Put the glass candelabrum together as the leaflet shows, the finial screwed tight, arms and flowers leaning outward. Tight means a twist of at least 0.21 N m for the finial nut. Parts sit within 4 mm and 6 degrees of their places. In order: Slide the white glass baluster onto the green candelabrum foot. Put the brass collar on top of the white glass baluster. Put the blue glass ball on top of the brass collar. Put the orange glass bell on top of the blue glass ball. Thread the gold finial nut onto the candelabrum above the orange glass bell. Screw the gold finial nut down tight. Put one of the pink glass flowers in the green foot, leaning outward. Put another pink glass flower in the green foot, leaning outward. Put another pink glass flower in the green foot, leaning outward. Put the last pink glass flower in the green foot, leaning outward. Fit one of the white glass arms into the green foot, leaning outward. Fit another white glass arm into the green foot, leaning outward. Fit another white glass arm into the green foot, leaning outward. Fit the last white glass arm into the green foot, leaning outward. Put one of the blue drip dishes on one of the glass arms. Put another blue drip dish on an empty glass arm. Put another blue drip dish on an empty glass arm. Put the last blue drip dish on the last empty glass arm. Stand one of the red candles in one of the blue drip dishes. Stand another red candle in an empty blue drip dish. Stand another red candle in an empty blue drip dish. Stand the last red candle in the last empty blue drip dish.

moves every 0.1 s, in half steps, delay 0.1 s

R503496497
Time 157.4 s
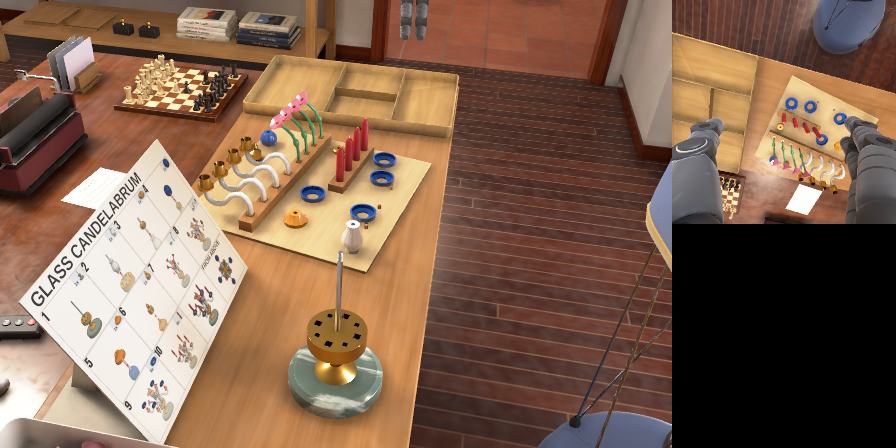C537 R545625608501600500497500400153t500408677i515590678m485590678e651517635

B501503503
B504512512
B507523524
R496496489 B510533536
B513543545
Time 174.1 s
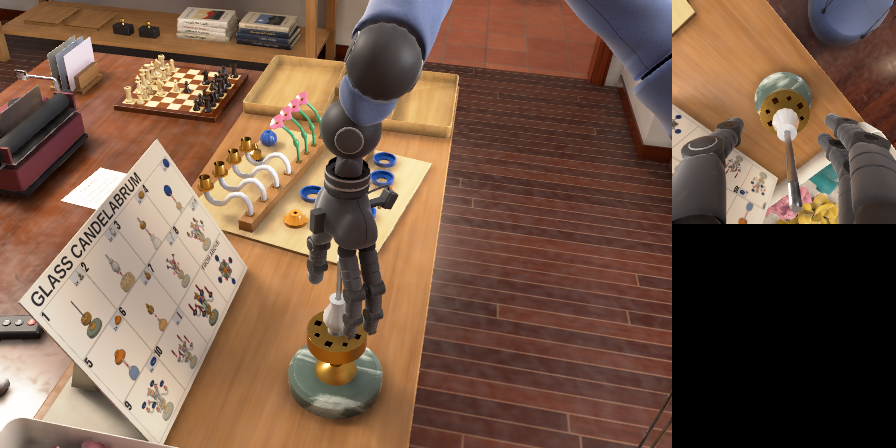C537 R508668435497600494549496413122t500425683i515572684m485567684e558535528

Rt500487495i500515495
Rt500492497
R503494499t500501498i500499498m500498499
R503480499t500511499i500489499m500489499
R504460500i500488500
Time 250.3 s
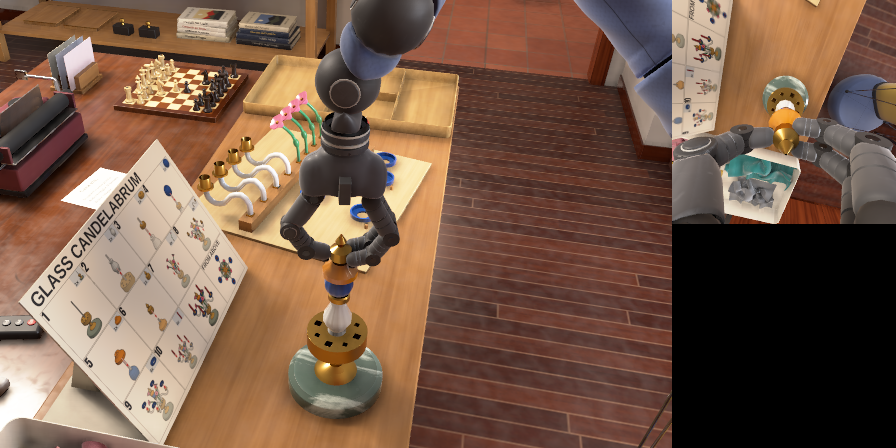C537 R508650434500600500600500494019t500478658i515519660m485519660e560531526

R504496500500592500500
R504496500498592499500e491520509
R504496500498592499500
R504496500500592500500
R504496500500592500500e490518507
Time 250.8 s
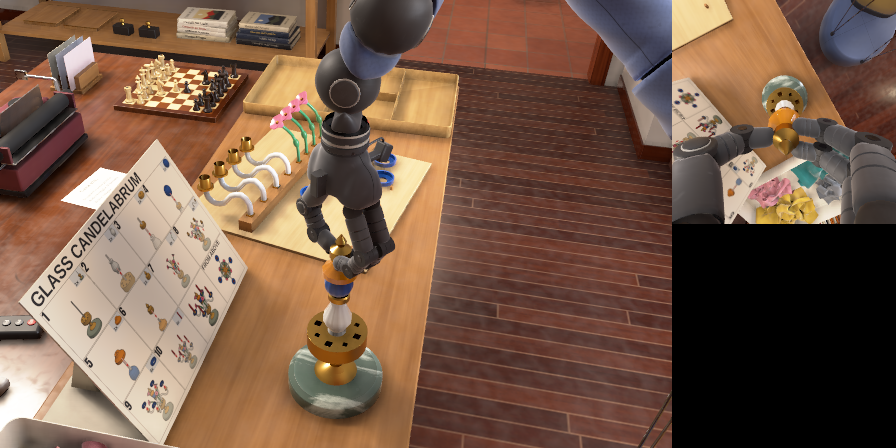C537 R508650434500600500558500418019t500478658i515519660m485519660e558534528

R505496498500592500500
R504496500500590500500
R505496498500590500500e492518507
R503496497500592500500
R503496497498592499500
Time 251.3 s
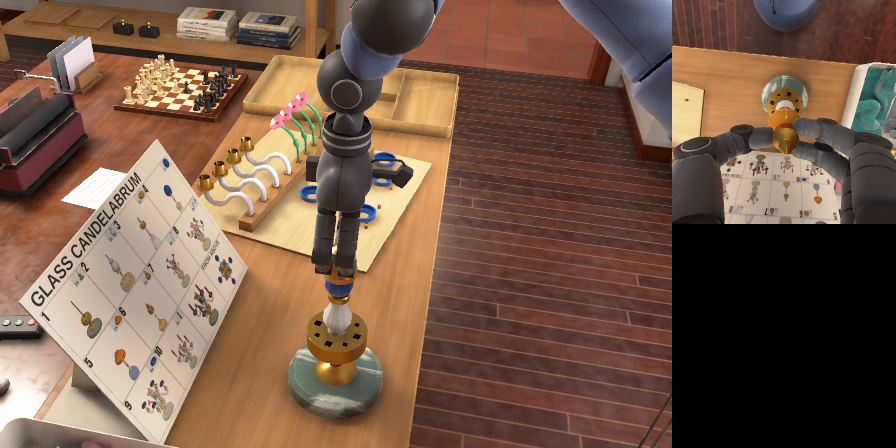C537 R508650434500600501473501404019t500478658i515519660m485519660e557538529

R503496497500592500500
R503496497500592500500e492518507
R503496497500592500500
R503496497498588499500
R503496497500560500500
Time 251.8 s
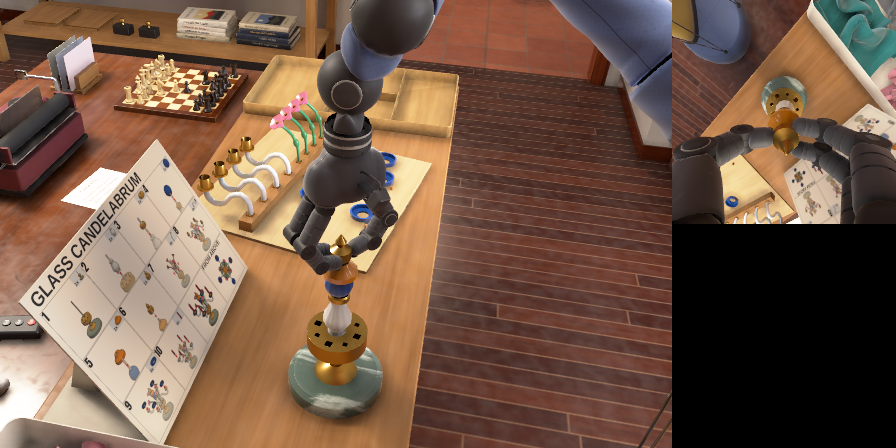C537 R509650434500600501408500460019t500478658i515519660m485519660e555541530

hold
R503496499500504500500t500507497
Rt500505498i500495498m500495498
Rt500504498i500496498m500496498
Rt500502499i500498499m500498499
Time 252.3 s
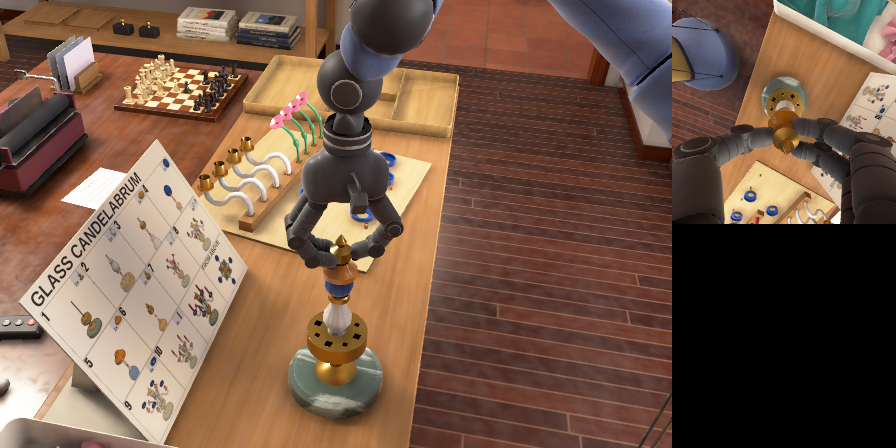C537 R509650434500600500401500486019t500478658i515519660m485519660e555541530

Rt500500499i500501500m500501500e503492497
R503496499500498500500t500499500i500502500m500502500
R503496497500496500500t500497500i500503500m500503500
R503498499500468500500t500497500i500503500m500503500
R502498501501430503500
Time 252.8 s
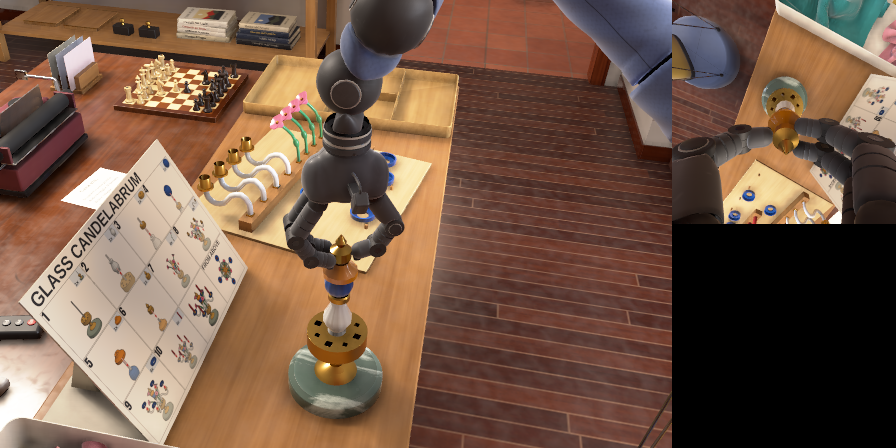C537 R509650434501600500402501481024t500475659i515522660m485522660e556539529

R502496501501412503500t500499500i500502500m500502500
R503496499500408500500
R503496499500408500500e502498501
R502496501502408501500i500501500
R502498501502408501500
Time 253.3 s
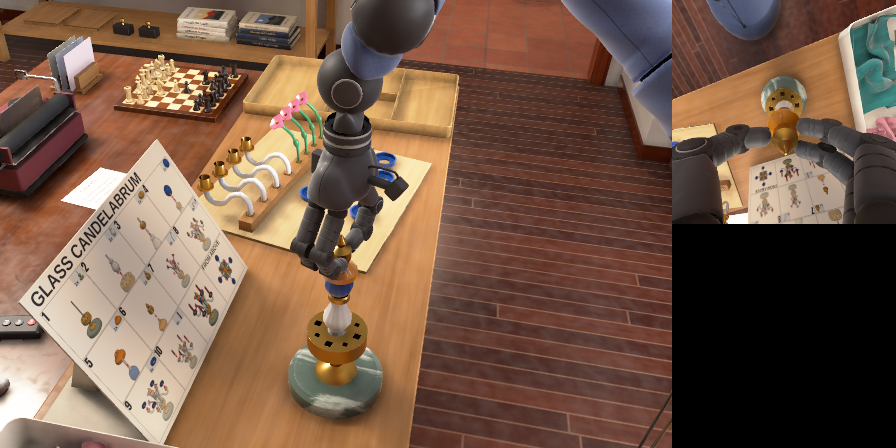C537 R508650434500600500449500414028t500474658i515524660m485524660e557536529

R501496498500408500500e503498499
R501496498500408500500
R501498498502408501500
R501498498501408503500
R503496499499408502500e504498502
